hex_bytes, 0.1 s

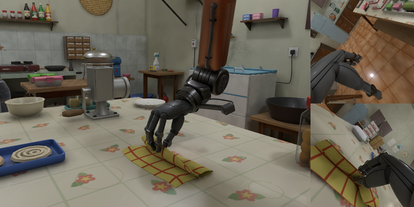R 12 203 502, -29 93 -24, -73 -38 -57, 3, tips 13 30 105, 18 46 106, 3 46 105, -11 41 102. L -58 -11 -228, 0 100 0, 82 0 57, 81, tips 13 10 103, 18 -89 104, 3 -89 105, -11 -90 102. Camera 232, 0 21 98, 100 -1 0

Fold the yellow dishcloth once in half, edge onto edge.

7FE8067FA7F88018009F78007DF8008008298008008277FF80882F7FE800800800800800800000800800800800800800800800800800800800
